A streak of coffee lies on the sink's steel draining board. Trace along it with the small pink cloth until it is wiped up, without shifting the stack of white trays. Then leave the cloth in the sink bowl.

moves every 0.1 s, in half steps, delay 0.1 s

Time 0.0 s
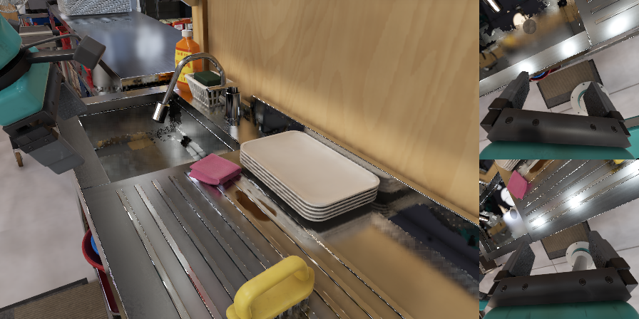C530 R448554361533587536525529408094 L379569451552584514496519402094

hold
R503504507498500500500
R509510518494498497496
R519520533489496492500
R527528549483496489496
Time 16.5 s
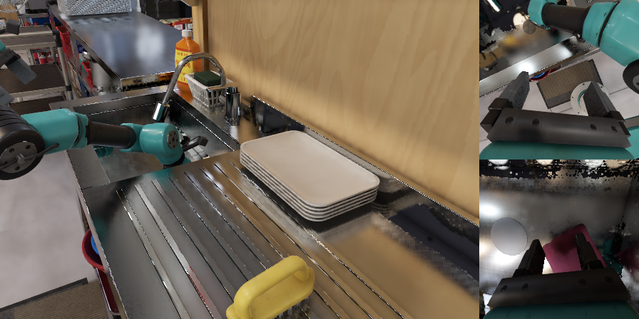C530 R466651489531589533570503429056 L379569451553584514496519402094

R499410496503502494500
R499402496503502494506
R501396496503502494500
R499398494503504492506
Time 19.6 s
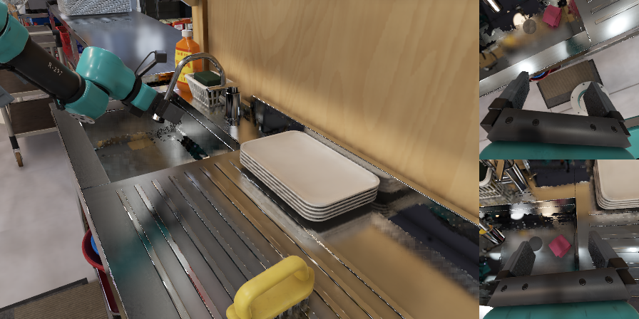C530 R460587466562563547560500420092 L379569451553584514496519402094

done
